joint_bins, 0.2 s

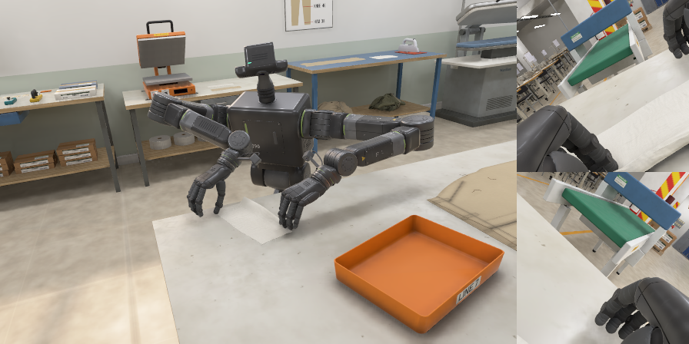R joints 125 5 -108 100 -119 95 -58, 562 11 873, 28 -7 -96, 86 -43 28, 41, tips 15 19 124, 21 75 126, 4 75 125, -13 75 122, -27 77 109. L joints 122 76 -111 117 86 -27 16, 543 244 871, 25 -30 -92, -81 45 -37, 0, tips 14 -36 125, 21 -51 126, 4 -51 126, -13 -47 122, -27 -48 109. Torso joints 143. Camera 1380 584 1407, -83 -40 -39, -42 91 -6

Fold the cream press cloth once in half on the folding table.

128 129 127 129 127 128 129 108 128 128 128 128 128 128 128 128 128 128 128 128 128 128 128 128 128 128 128 128 128 128 0 128 128 128 128 128 128 128 128 128 128 128 128 128 128 128 128
